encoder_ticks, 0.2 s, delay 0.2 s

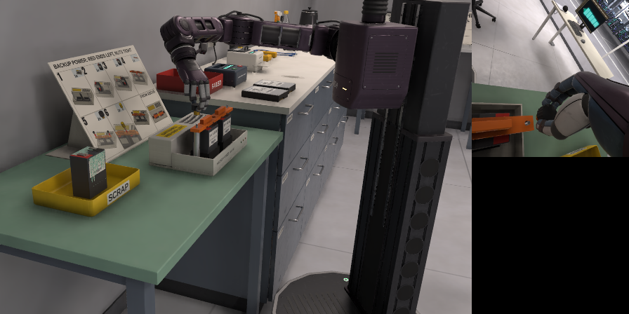R joints 95 15 -91 63 128 -77 -68, 526 42 180, 1 1 -100, -38 93 1, 20, tips 12 22 104, 20 54 105, 5 56 105, -9 35 47, -18 35 43. Torso joints 629. Base. Camera 677 1200 484, -20 -91 -35, -98 20 4
3127,2222,1012,2759,3505,1176,1270,20,12,22,104,20,54,105,5,56,105,-9,35,47,-18,35,43,629,0,0,2048

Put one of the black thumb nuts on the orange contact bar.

3141,2186,930,2688,3589,1129,1120,5,13,36,100,19,48,103,5,49,102,-9,35,47,-18,34,44,628,0,0,2048
